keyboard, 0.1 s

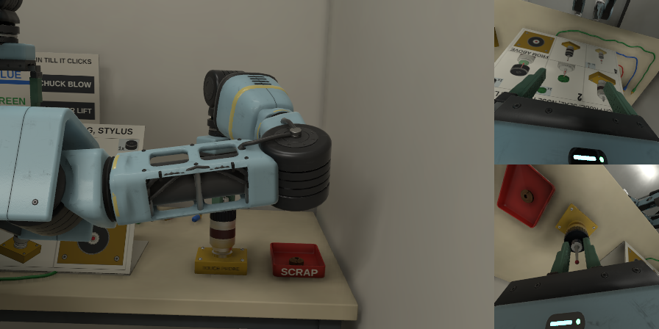R -36 247 966, 0 100 -1, -62 0 -78, 26. L -444 93 944, 0 100 0, -100 0 0, 110. Base. Camera 1289, 1 18 98, 100 -4 0

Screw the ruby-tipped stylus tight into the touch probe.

R> q13
